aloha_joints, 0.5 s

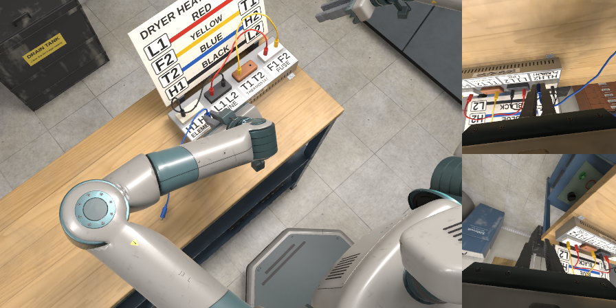R joints 124 83 -119 116 -95 53 -163, 611 -462 133, 61 20 -76, -31 95 1, 27. L joints 106 14 -105 124 -125 85 -66, 596 -21 106, 68 -6 -74, 4 100 -4, 11. Torso joints 631. Base. Camera 248 229 1008, 25 -23 -94, -68 -73 0
[1.848, 0.250, -1.827, 2.163, -2.176, 1.484, -1.156, 0.08, 2.159, 1.448, -2.079, 2.016, -1.666, 0.929, -2.841, 0.21, 0.631, 0.000, 0.000, 0.000]

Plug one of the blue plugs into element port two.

[1.846, 0.249, -1.861, 2.126, -2.235, 1.451, -1.231, 0.00, 2.159, 1.449, -2.079, 2.016, -1.665, 0.929, -2.841, 0.21, 0.631, 0.000, 0.000, 0.000]
